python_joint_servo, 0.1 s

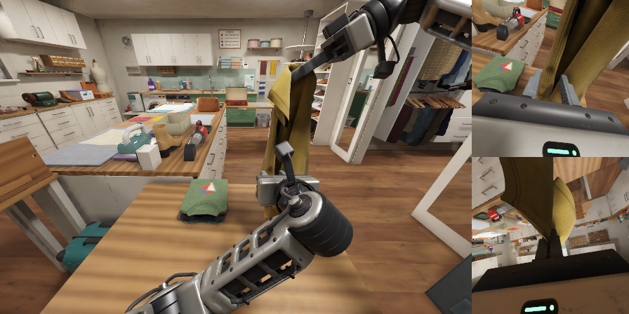R joints 119 37 -87 63 141 -78 139, 531 -106 1301, 17 80 -57, -98 21 0, 3. L joints 38 -17 -57 106 -41 -100 45, 472 -73 1072, 95 8 -31, 9 -100 0, 37. Torso joints 404. Base. Head 3 28. Camera 131 5 1305, 88 5 -47, 5 -100 0
right.servo_j([2.075, 0.638, -1.512, 1.101, 2.457, -1.356, 2.417])
right.gripper.move(0.003)
left.servo_j([0.661, -0.300, -0.990, 1.845, -0.708, -1.745, 0.789])
left.gripper.move(0.037)
torso.move(0.404)
base.move(0.000, 0.000, 0.000)
head.move(0.052, 0.488)

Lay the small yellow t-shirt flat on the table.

right.servo_j([2.075, 0.638, -1.512, 1.102, 2.457, -1.355, 2.418])
right.gripper.move(0.004)
left.servo_j([0.687, -0.292, -0.937, 1.798, -0.666, -1.683, 0.783])
